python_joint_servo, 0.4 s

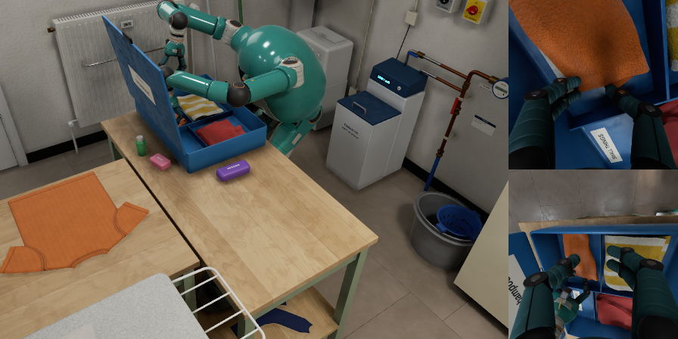R joints 137 62 -71 109 100 -97 -102, 502 -96 959, 24 0 -97, -97 0 -24, 39, tips 0 -28 146, 12 28 147, -12 28 147. L joints 122 45 -73 74 -86 94 -150, 604 69 827, 0 -1 -100, -89 45 0, 35, tips 0 27 146, 12 -25 146, -12 -26 147. Torso joints 302. Base. Camera 1241 1551 1925, -45 -62 -64, -82 56 4
right.servo_j([2.383, 1.090, -1.233, 1.896, 1.753, -1.696, -1.783])
right.gripper.move(0.039)
right.move_thumb(0.000, -0.028, 0.146)
right.move_index(0.012, 0.028, 0.147)
right.move_middle(-0.012, 0.028, 0.147)
left.servo_j([2.129, 0.781, -1.270, 1.300, -1.502, 1.649, -2.611])
left.gripper.move(0.035)
left.move_thumb(0.000, 0.027, 0.146)
left.move_index(0.012, -0.025, 0.146)
left.move_middle(-0.012, -0.026, 0.147)
torso.move(0.302)
base.move(0.000, 0.000, 0.000)

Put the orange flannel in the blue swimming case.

right.move_index(0.012, 0.027, 0.147)
right.move_middle(-0.012, 0.027, 0.147)
left.servo_j([2.128, 0.770, -1.273, 1.283, -1.503, 1.649, -2.619])
left.gripper.move(0.000)
left.move_thumb(0.000, -0.006, 0.131)
left.move_index(0.012, 0.000, 0.137)
left.move_middle(-0.012, 0.001, 0.138)
